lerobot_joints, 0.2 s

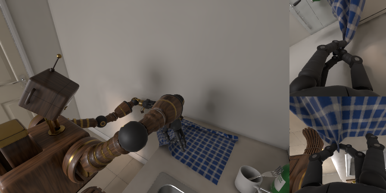R joints -5 136 95 135 -94 98, 415 -494 990, -21 -2 -98, -7 -100 4, 0, tips 0 -10 144, 23 78 145, 0 8 144, -23 89 140. L joints 66 -21 40 -106 67 78, 740 -222 952, 13 -99 0, 50 7 -86, 0, tips 0 -2 141, 23 13 140, 0 -14 150, -23 12 140. Torso joints 477. Camera -137 -731 1569, 72 53 -45, 59 -81 -2
{"right_j1.pos": -4.5, "right_j2.pos": 135.6, "right_j3.pos": 94.7, "right_j4.pos": 134.8, "right_j5.pos": -94.4, "right_j6.pos": 97.7, "right_grip.pos": 0, "right_thumb_x.pos": 0.0, "right_thumb_y.pos": -9.8, "right_thumb_z.pos": 143.6, "right_index_x.pos": 23.0, "right_index_y.pos": 78.0, "right_index_z.pos": 145.5, "right_middle_x.pos": 0.0, "right_middle_y.pos": 8.4, "right_middle_z.pos": 143.8, "right_ring_x.pos": -23.0, "right_ring_y.pos": 88.6, "right_ring_z.pos": 140.4, "left_j1.pos": 65.7, "left_j2.pos": -20.9, "left_j3.pos": 40.3, "left_j4.pos": -106.3, "left_j5.pos": 66.9, "left_j6.pos": 78.3, "left_grip.pos": 0, "left_thumb_x.pos": 0.0, "left_thumb_y.pos": -1.8, "left_thumb_z.pos": 141.1, "left_index_x.pos": 23.0, "left_index_y.pos": 12.7, "left_index_z.pos": 139.9, "left_middle_x.pos": 0.0, "left_middle_y.pos": -13.5, "left_middle_z.pos": 149.7, "left_ring_x.pos": -23.0, "left_ring_y.pos": 12.3, "left_ring_z.pos": 139.9, "t1.pos": 477.3}

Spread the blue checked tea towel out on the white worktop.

{"right_j1.pos": -4.2, "right_j2.pos": 133.5, "right_j3.pos": 98.3, "right_j4.pos": 131.3, "right_j5.pos": -97.8, "right_j6.pos": 101.2, "right_grip.pos": 0, "right_thumb_x.pos": 0.0, "right_thumb_y.pos": -3.7, "right_thumb_z.pos": 141.1, "right_index_x.pos": 23.0, "right_index_y.pos": 77.9, "right_index_z.pos": 145.5, "right_middle_x.pos": 0.0, "right_middle_y.pos": 0.4, "right_middle_z.pos": 140.7, "right_ring_x.pos": -23.0, "right_ring_y.pos": 88.1, "right_ring_z.pos": 140.3, "left_j1.pos": 65.7, "left_j2.pos": -20.9, "left_j3.pos": 40.2, "left_j4.pos": -106.2, "left_j5.pos": 66.9, "left_j6.pos": 78.3, "left_grip.pos": 0, "left_thumb_x.pos": 0.0, "left_thumb_y.pos": -17.7, "left_thumb_z.pos": 129.8, "left_index_x.pos": 23.0, "left_index_y.pos": 12.8, "left_index_z.pos": 139.9, "left_middle_x.pos": 0.0, "left_middle_y.pos": 10.7, "left_middle_z.pos": 139.2, "left_ring_x.pos": -23.0, "left_ring_y.pos": 12.6, "left_ring_z.pos": 139.7, "t1.pos": 477.3}
